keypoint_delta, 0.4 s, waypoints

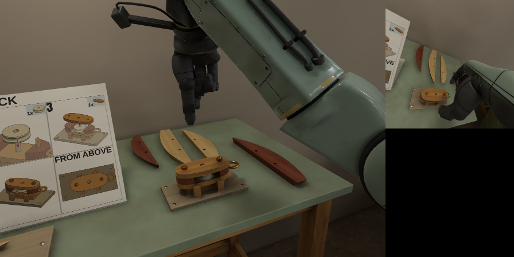R -8 149 499, 0 100 0, 14 0 99, 45, tips 20 12 147, 20 100 148, 8 52 89, -13 48 79. Base. Camera 378, -2 36 93, 100 6 0

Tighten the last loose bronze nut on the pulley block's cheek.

done
